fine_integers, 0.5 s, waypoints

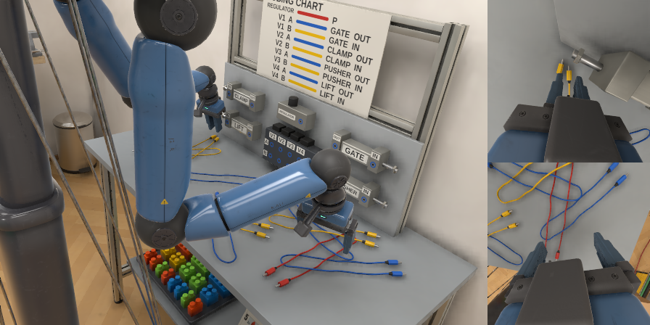R 402 -319 130, 32 12 -94, 35 -94 0, 94. L 637 413 63, 33 9 -94, 28 -96 0, 24. Base. Camera -240 -741 702, 59 65 -48, 77 -64 8
40175,-31880,12974,-29862,-5339,-5250,9400,63681,41317,6338,-30171,-4324,-5267,2413,0,0,0

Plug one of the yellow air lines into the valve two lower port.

40155,-31856,12986,-29862,-5340,-5253,9400,63742,40950,1448,-30135,-4170,-5345,2913,-4,3,2
